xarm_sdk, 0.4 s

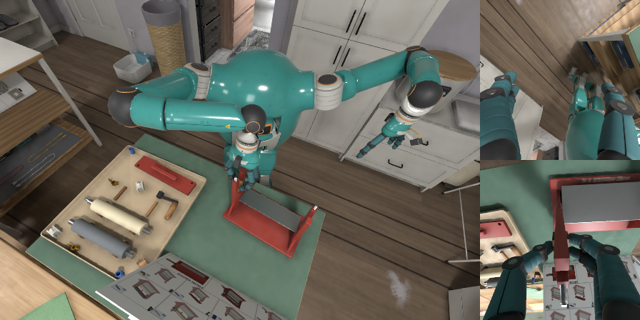R 405 -57 163, 19 -8 -98, 46 89 1, 18, tips 0 -16 145, 12 18 146, -12 18 146. L 240 420 182, 0 0 -100, 42 -91 0, 126, tips 0 75 145, 12 -74 147, -12 -74 147. Base. Camera 767 -62 782, -59 0 -81, -6 100 5
right.set_servo_cartesian([405.2, -57.3, 163.2, 179.2, 12.1, 152.5])
right.set_gripper_position(119)
right.move_thumb(0.0, -16.4, 144.9)
right.move_index(11.5, 18.4, 146.2)
right.move_middle(-11.5, 18.4, 146.2)
left.set_servo_cartesian([239.9, 420.1, 182.0, 179.9, 0.0, 25.1])
left.set_gripper_position(850)
left.move_thumb(0.0, 75.1, 145.4)
left.move_index(11.5, -74.1, 146.5)
left.move_middle(-11.5, -74.1, 146.5)
base.move(0.0, 0.0, 0.0)

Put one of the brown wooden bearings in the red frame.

right.set_servo_cartesian([405.2, -57.2, 152.7, 179.2, 12.1, 152.5])
right.set_gripper_position(21)
right.move_thumb(0.0, -0.8, 138.2)
right.move_index(11.5, 5.7, 141.5)
right.move_middle(-11.5, 5.7, 141.5)
base.move(0.1, 0.0, 0.0)
